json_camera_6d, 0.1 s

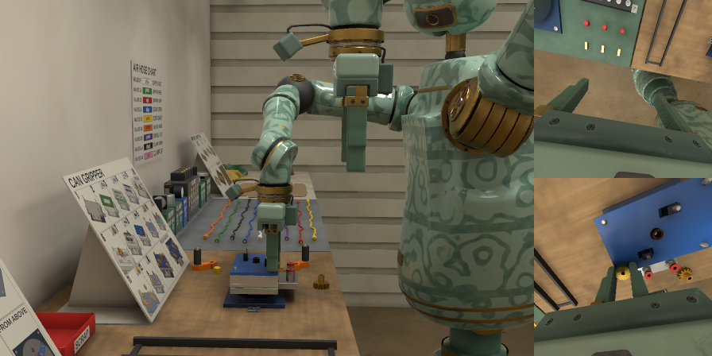R 13 163 1124, -1 99 11, 15 -11 98, 22. L 106 -26 723, -1 99 12, 8 -12 99, 110. Base. Camera 384, 0 -99 -12
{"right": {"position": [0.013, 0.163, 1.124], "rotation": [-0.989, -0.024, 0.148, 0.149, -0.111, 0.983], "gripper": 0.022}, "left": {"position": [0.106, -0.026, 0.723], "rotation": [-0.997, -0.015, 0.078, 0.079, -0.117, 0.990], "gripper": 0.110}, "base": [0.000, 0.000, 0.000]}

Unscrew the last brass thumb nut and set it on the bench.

{"right": {"position": [0.013, 0.163, 1.123], "rotation": [-0.952, 0.026, -0.306, -0.307, -0.114, 0.945], "gripper": 0.000}, "left": {"position": [0.106, -0.026, 0.722], "rotation": [-0.997, -0.015, 0.077, 0.079, -0.118, 0.990], "gripper": 0.110}, "base": [0.000, 0.000, 0.000]}
